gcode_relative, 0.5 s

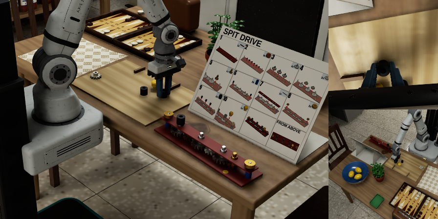R 410 -123 25, 0 0 -100, -100 7 0, 25. Base. Camera -783 -1266 920, 63 60 -50, 70 -71 3

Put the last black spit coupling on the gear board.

G91 G1 X0.0 Y0.0 Z5.8 A0.0 B0.0 C0.0 S37.2
